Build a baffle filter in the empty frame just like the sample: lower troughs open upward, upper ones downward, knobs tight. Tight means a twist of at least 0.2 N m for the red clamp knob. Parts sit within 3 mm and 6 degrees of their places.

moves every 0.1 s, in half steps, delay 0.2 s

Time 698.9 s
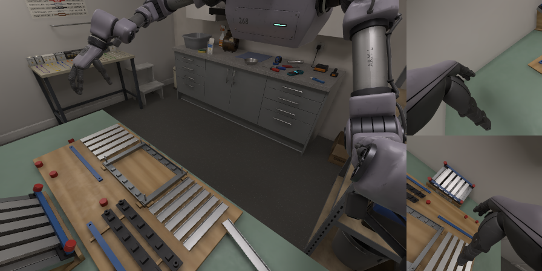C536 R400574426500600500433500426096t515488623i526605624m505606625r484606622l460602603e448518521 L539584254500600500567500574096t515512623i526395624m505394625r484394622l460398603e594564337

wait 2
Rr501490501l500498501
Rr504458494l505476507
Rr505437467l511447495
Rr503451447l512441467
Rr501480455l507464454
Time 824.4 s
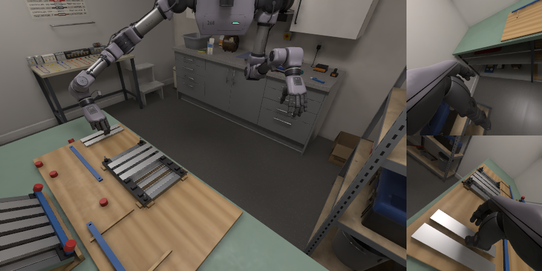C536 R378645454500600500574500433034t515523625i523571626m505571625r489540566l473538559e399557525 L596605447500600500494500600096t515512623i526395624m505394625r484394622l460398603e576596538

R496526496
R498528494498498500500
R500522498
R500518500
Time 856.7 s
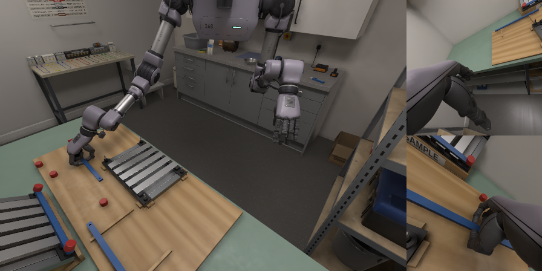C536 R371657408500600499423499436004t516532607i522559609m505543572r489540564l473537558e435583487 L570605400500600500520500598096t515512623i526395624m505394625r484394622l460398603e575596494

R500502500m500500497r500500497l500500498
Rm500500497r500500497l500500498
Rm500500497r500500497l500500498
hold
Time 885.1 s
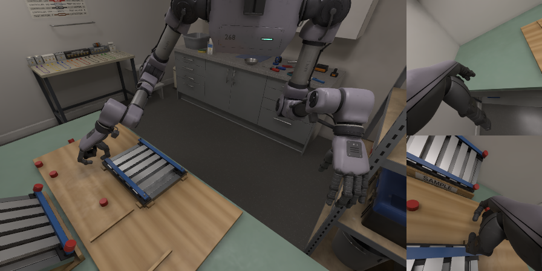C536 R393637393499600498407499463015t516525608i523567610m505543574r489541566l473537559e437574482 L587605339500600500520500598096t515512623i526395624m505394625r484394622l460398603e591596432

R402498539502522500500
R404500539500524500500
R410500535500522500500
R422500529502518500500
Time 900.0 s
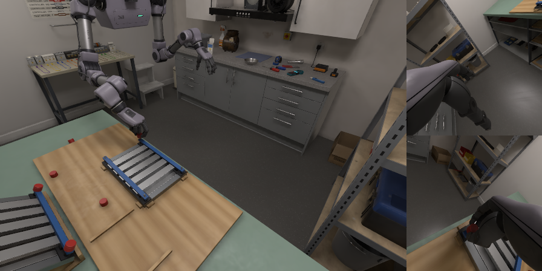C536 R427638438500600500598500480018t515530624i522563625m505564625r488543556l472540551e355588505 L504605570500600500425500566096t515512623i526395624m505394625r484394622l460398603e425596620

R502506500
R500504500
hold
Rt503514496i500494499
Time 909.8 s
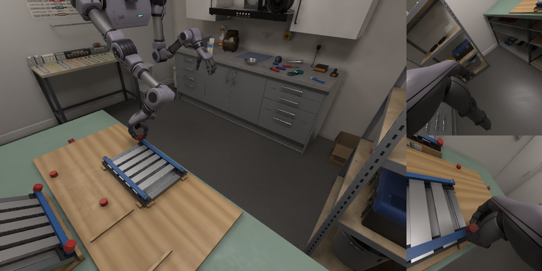C536 R428641437500600499400500497021t515529624i522566625m505565625r488543556l472539551e408562498 L504605570500600500425500566096t515512623i526395624m505394625r484394622l460398603e425596620

R500502500500428500500i500501500m500501500
R500500502500412500500t500496500i500503500m500504500
R500500502498400500500i500504500
R500500502498392500500t500497500i500502500m500502500r500499502l500500501
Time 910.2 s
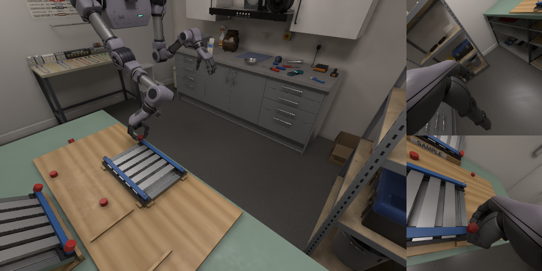C536 R428641437501600500406501465023t515529624i522567625m505567625r488543556l472539552e401574507 L504605570500600500425500566096t515512623i526395624m505394625r484394622l460398603e425596620

R498502502498388502500t500498500r500499505l500499504
R498500500498388500500r500497506l500498505
R498498500498388500500r500498506l500499505
R498498500498386498500t500499500r500499505l500500504
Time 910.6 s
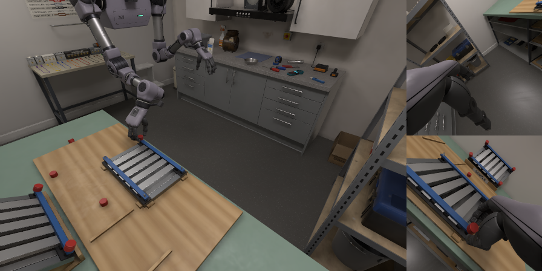C536 R428641438500600501458500409030t515525624i523570625m505570625r488542558l473539553e385588522 L504605570500600500425500566096t515512623i526395624m505394625r484394622l460398603e425596621

R498500500500388498500
R498498498500388498500l500500501
R498498498500390498500r500500501
R498498498500388498500
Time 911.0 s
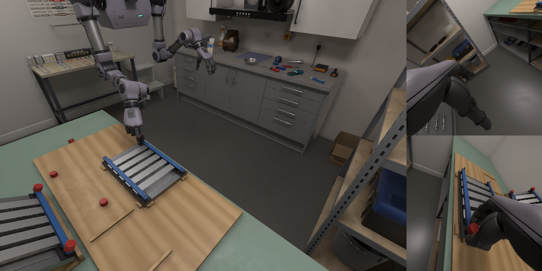C536 R428641438499600500549501413031t515524624i523570625m505570625r489540565l473538559e364593521 L503605570500600500425500566096t515512623i526395624m505394625r484394622l460398603e425596621

R500498498500388498500
R500498496500386498500
R500498496502388498500
R500496496502388500500
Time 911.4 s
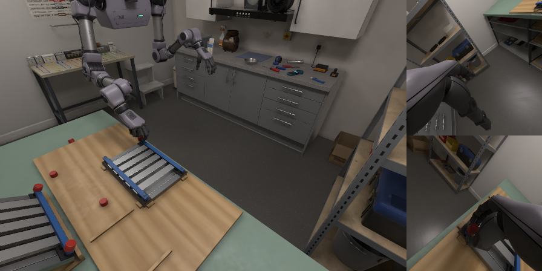C536 R428641438499600499597501478031t515524624i523570625m505570625r489540566l473538559e357588504 L503605570500600500425500566096t515512623i526395624m505394625r484394622l460398603e425596621

R500496496502388500500
R500498498504400500500
R502496500504420500500
R500496500502442500500
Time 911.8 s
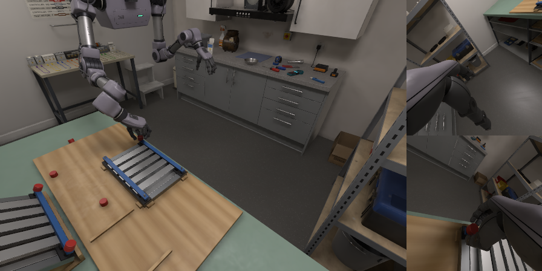C536 R427641438500600498588501548031t515524624i523570625m505570625r489540566l473538559e368579492 L504605570500600500425500566096t515512623i526395624m505394625r484394622l460398603e425596620

R500498500500450502500
R500498500500466502500
hold
hold
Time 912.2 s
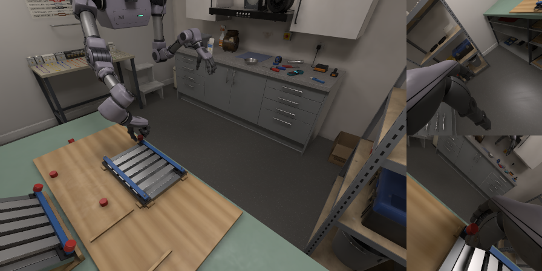C536 R427641437501600499551500586031t515524624i523570625m505570625r489540566l473538559e388561481 L503605570500600500425500566096t515512623i526395624m505394625r484394622l460398603e425596620

hold
hold
hold
R500500500500504500500t500502500i500498500m500497500
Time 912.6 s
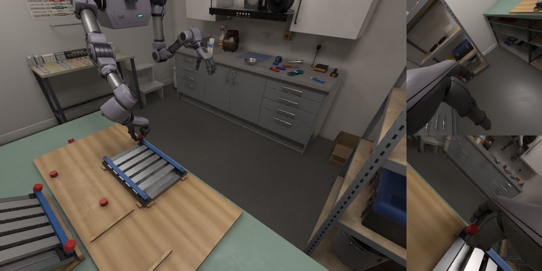C536 R427641437500600499548500588031t515524624i523570625m505570625r489540566l473538559e389560481 L504605570500600500425500566096t515512623i526395624m505394625r484394622l460398603e425596620

R500500500500514500500t500504500i500496500m500495500
R498502500500536500500i500496500m500495500
R498502500500558500500t500503500i500496500m500495500
R500502502500566498500t500503500i500496500m500495500
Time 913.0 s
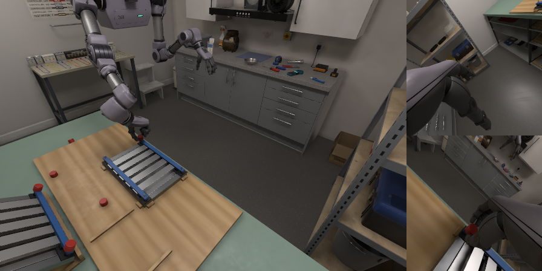C536 R428641437500600499552501585027t515526624i522568625m505567625r489540566l473538559e386563482 L504605570500600500425500566096t515512623i526395624m505394625r484394622l460398603e425596620

R500500502500582498500t500503500i500496500m500500499
R500500502500598498500t500501500i500499500m500498499
R500500502500608498500t501506498i500498499m500496498r500500499l500500499
R502500502500612498500t502511497i500495498m500492498r500500497l500500497
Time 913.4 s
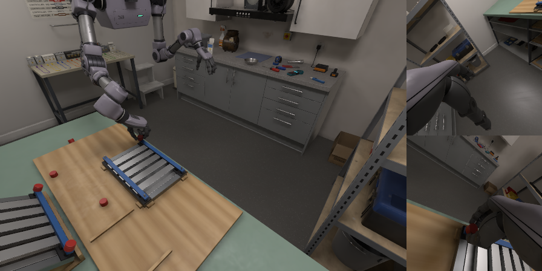C536 R427641438499600499591501542021t515528624i522564626m505564625r489540566l473538559e364581494 L504605570500600500425500566096t515512623i526395624m505394625r484394622l460398603e425596621

R502500502498614496500t502513496i500494498m500492497
R502500500498612498500m500491497r500500497l500500498
R502500500498612498500i500494499r500500497l500500498
R502500500498614500500l500500498
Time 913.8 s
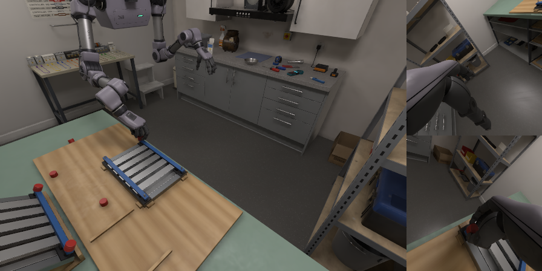C536 R428641438500600500592500461019t515530624i522563625m505564626r489540563l473538556e357591512 L504605570500600500425500566096t515512623i526395624m505394625r484394622l460398603e425596620

R502500502498612500500t501512497r500500497l500500498
R502500500498612502500
R502500500498610502500r500501497l500501498
R502500500500612502500
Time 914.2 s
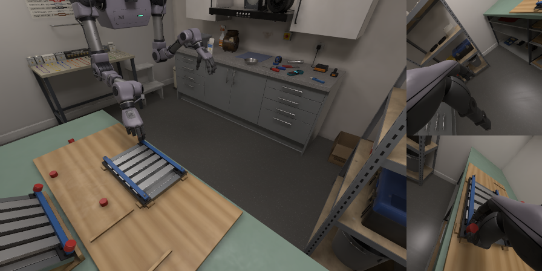C536 R428641438501600501532500405019t515530624i522564625m505564626r489540559l473538554e370593524 L504605570500600500425500566096t515512623i526395624m505394625r484394622l460398603e425596620

R502500500500614502500
R502500500500612502500r500501499l500501499
R502500500500612502500
R502500500500612502500
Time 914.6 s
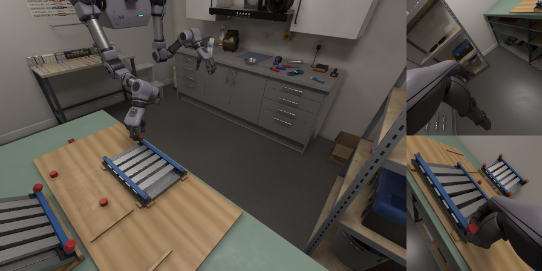C536 R428641437501600500451501413019t515530624i522564625m505563626r488541557l473539552e388586519 L504605570500600500425500566096t515512623i526395624m505394625r484394622l460398603e425596620

R502500502502594502500r500502499l500501499
R502498502502572502500
R502500502502558500500
R502500502502550500500
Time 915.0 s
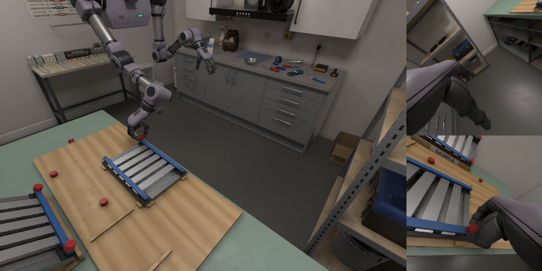C536 R428641437501600499407500463018t515530624i522563625m505563626r488542556l472540551e400575508 L504605570500600500425500566096t515512623i526395624m505394625r484394622l460398603e425596620

R502498502502534500500
hold
hold
hold
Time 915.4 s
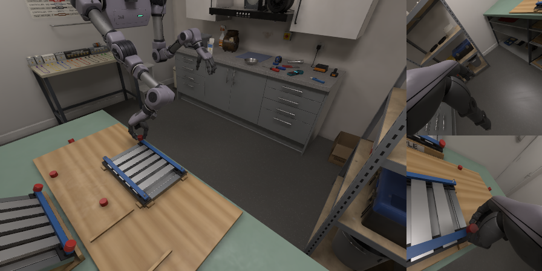C536 R428641437500600499400500499018t515530624i522563625m505563626r488543556l472540551e409560497 L504605570500600500425500566096t515512623i526395624m505394625r484394622l460398603e425596620

R502500502t501509497i500495498m500494497
R502500502500496500500t500504499i500498499m500497499
R502500502500488500500t500499500i500501500m500501500
R502502502500478500500
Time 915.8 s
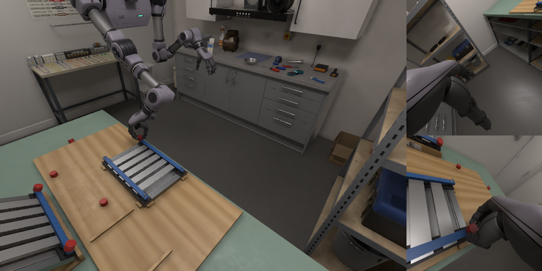C536 R428641437500600499400500499019t515530624i522564625m505563625r488543556l472541551e409559497 L503605570500600500425500566096t515512623i526395624m505394625r484394622l460398603e425596620

R504502502500454500500t500499500m500501500
R502500502500432500500t500499500i500501500m500501500
R500500502500416500500t500497500i500502500m500502500
R502500500500402500500t500495500i500505499m500506499r500499502l500499502
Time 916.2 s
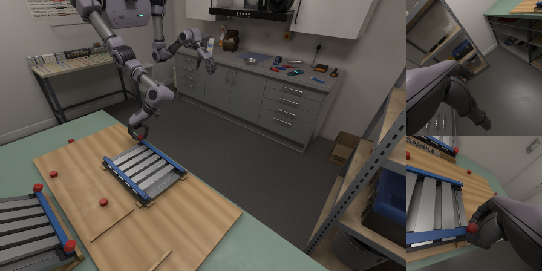C536 R428641437501600500404500473022t516529624i522566626m505566626r488543556l472541551e404569503 L504605570500600500425500566096t515512623i526395624m505394625r484394622l460398603e425596620

R502500500498392500500t500496500r500497506l500499504
R498502502498386500500i500502500m500502500r500497506l500499504
R496502502498388500500r500498506l500499505
R498500500498386500500i500499500m500499500r500500505
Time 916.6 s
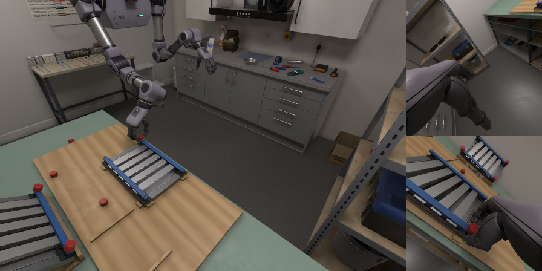C536 R428641438500600501456501410032t515524624i523571625m505571625r489541561l472539554e385588521 L504605570500600500425500566096t515512623i526395624m505394625r484394622l460398603e425596621

R498500500498388500500i500499500l500499503
R498500500498388498500t500500501r500500502l500499502
R498498498500386498500
R498498498500388498500
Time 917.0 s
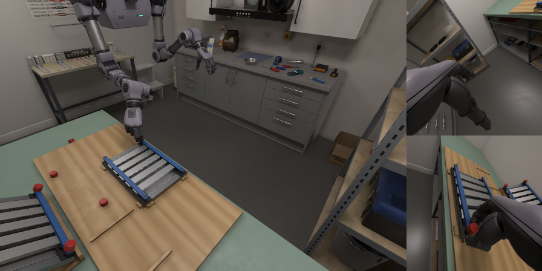C536 R428641438499600500528501404031t515524624i523570625m505570625r489540566l473538558e372592525 L504605570500600500425500566096t515512623i526395624m505394625r484394622l460398603e425596621

R498498498500388498500
R498500498502390498500
R500498496502388498500
R500498496502390498500
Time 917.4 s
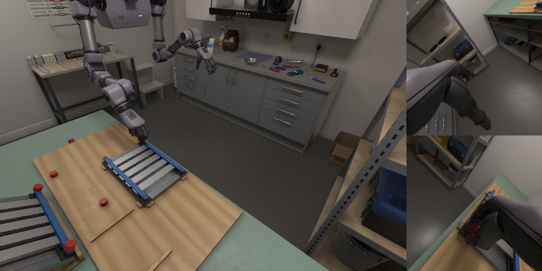C536 R428642438499600499594501467031t515524625i523570625m505570625r489540566l473538559e357590509 L503605570500600500425500566096t515512623i526395624m505394625r484394622l460398603e425596621

R500498496502388500500
R500498496502388500500
R500496496502396500500
R500496498504418500500
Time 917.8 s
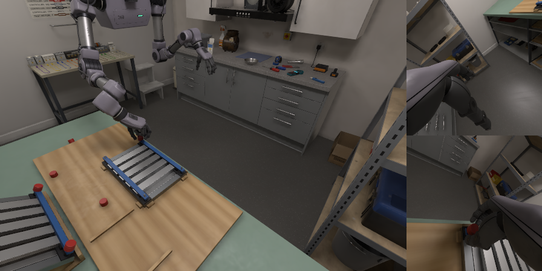C536 R427642438500600498589501546031t515524625i523570625m505570625r489540566l473538559e367579492 L503605570500600500425500566096t515512623i526395624m505394625r484394622l460398603e425596620

R500498500502440502500
R500498500502450502500
R500498500502462502500
R502494500
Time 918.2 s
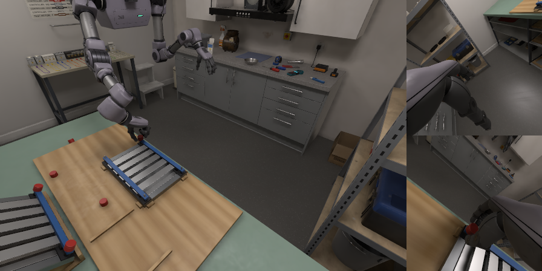C536 R427642437501600499555500584031t515524625i523570625m505570625r489540566l473538559e385564482 L503605570500600500425500566096t515512623i526395624m505394625r484394622l460398603e425596620

hold
hold
R500500500t500501500
R500500498500506500500t500505500i500496500m500496500
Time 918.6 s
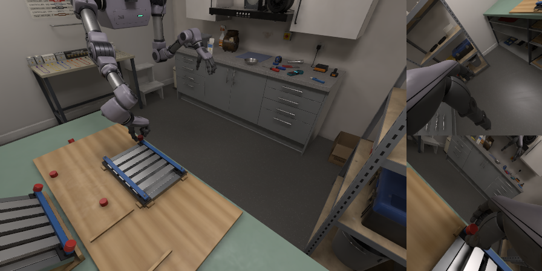C536 R427641438500600500548500588031t515524625i523570625m505570625r489540566l473538559e390559480 L503605570500600500425500566096t515512623i526395624m505394625r484394622l460398603e425596620

R500502500500514500500t500506500i500495500m500495500
R498502500500536500500t500506500i500495500m500495500
R500500502500556500500t500501500i500495500m500495500
R498500504500566498500i500499500m500495500
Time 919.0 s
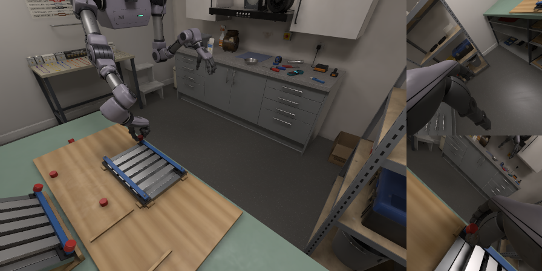C536 R428641437500600499560501580022t515528625i522566625m505565625r489540566l473538559e383566483 L504605570500600500425500566096t515512623i526395624m505394625r484394622l460398603e425596621

R500500502500582498500t500506498i500499499m500499499
R500502500500598498500t501513497i500497499m500497498r500500498l500500498
R500502502500610498500t502517495i500494498m500495497r500500497
R502500504500612498500i499493498m500494497r500500497l500500497
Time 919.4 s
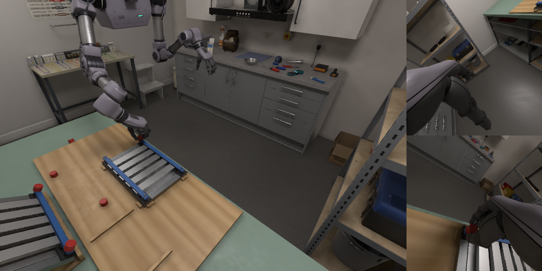C536 R427641437499600500595501532020t514530624i522565625m505564625r489540566l473538559e364581494 L504605570500600500425500566096t515512623i526395624m505394625r484394622l460398603e425596621

R504500504498614498500m500493497r500500497
R504500502498612498500r500500497l500500498
R504500502498610498500r500500497l500500498
R504500500498612498500
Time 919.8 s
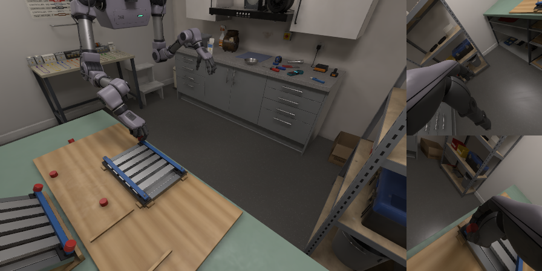C536 R427641438499600500592501460018t514531624i522565625m505565625r489540562l473538556e357589508 L503605570500600500425500566096t515512623i526395624m505394625r484394622l460398603e425596621

R504500500498614500500r500501497l500501498
R504500500498614500500
R504500500498612502500
R504500500498612502500i499492498r500501498l500501498
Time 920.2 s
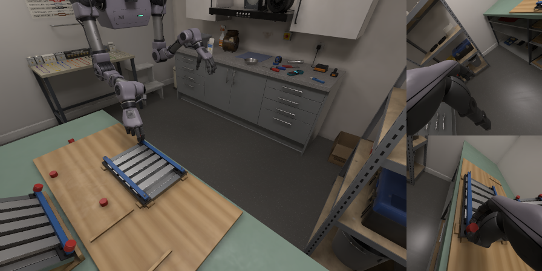C536 R428641438501600501532501405018t515531624i522565625m505565625r488541558l473538553e366593523 L504605570500600500425500566096t515512623i526395624m505394625r484394622l460398603e425596620

R504500498498612502500
R502500498500612502500
R502498498500612502500
R502498498500612502500
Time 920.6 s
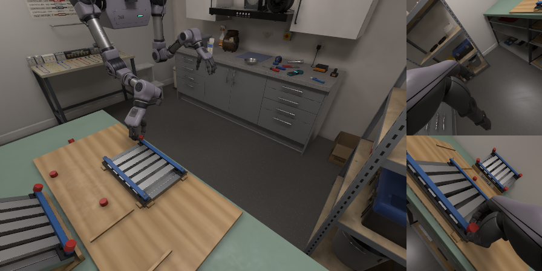C536 R428641438501600500442501418018t515531624i522565625m505564625r488542556l472539551e388586519 L504605570500600500425500566096t515512623i526395624m505394625r484394622l460398603e425596620

R500498500500594502500
R500498500502570502500
R500498500502556500500
R500500500502550500500
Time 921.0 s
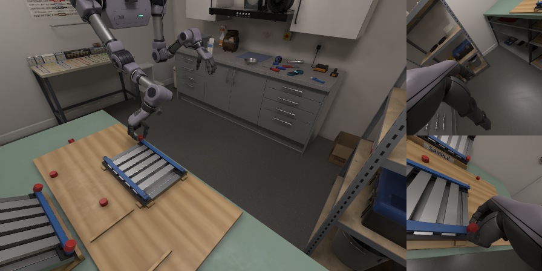C536 R428641437501600499404500474018t515531624i522565625m505564625r488542556l472539551e402571505 L504605570500600500425500566096t515512623i526395624m505394625r484394622l460398603e425596620

R500498500502536500500
R500498500502516500500
hold
hold
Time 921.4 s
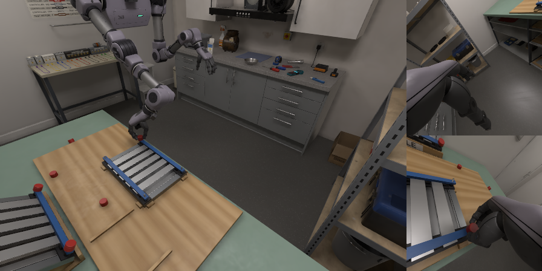C536 R428641437501600499400501500018t515531624i522565625m505564625r488542556l472539551e409558496 L504605570500600500425500566096t515512623i526395624m505394625r484394622l460398603e425596620

R500500502500498500500t502512497i499493498m500494498r500501500l500501500
R500500500500494500500t501505499i500497499m500497499
R500500500500488500500t499500500i500501500m500501500r500499500l500499500
R502500500500480500500t499500500r500499500l500499500
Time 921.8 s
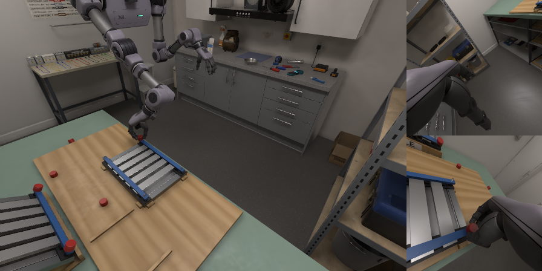C536 R428641437500600500400500498019t515531624i522565625m505564625r488543556l472540551e409560497 L504605570500600500425500566096t515512623i526395624m505394625r484394622l460398603e425596620

R502502500500456500500t500499500i500501500m500501500
R500500502500432500500m500501500
R500500502498414500500t500498500i500501500m500501500
R500500500498402500500t500496500i500504500m500504500
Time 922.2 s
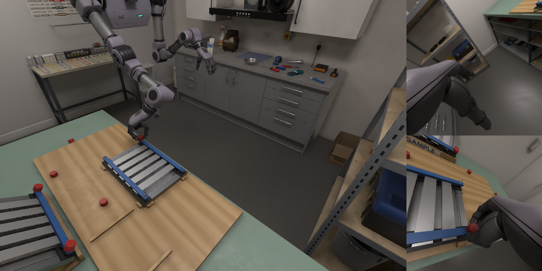C536 R428641437501600500406501466022t515529624i522567625m505566625r488542556l472539551e401573507 L504605570500600500425500566096t515512623i526395624m505394625r484394622l460398603e425596620

R500502502498394500500
R498502502498390500500t500497500i500502500r500500501l500500501
R498500502498388500500t500498500m500499500r500499505l500499504
R498500500498388500500m500499500r500499506l500499505
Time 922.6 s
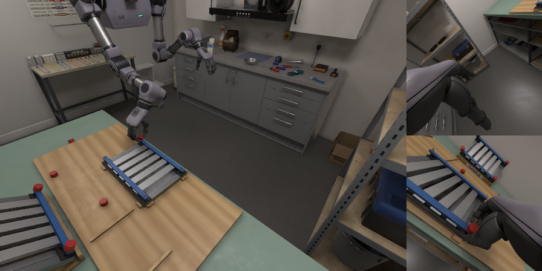C536 R428641438500600501456501410030t515526624i523571625m505570625r488542556l472539551e385588521 L504605570500600500425500566096t515512623i526395624m505394625r484394622l460398603e425596621

R498500500498386500500t500499500r500499506l500499505
R498498500500388498500t500499500m500501500r500499505l500499504
R500498498500388498500
R500498498500386498500r500500502
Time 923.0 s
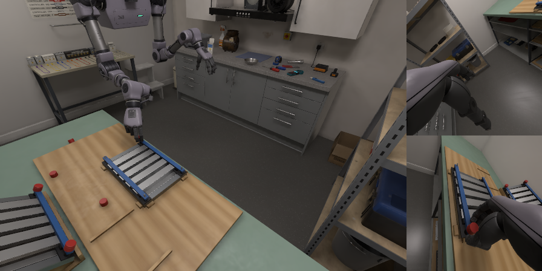C536 R428641438499600500537501407031t515524624i523570625m505569625r489540564l473538558e368593524 L504605570500600500425500566096t515512623i526395624m505394625r484394622l460398603e425596621

R498500498500390498500l500500501
R500498498502388498500
R500498498502388498500
R500498496502388498500
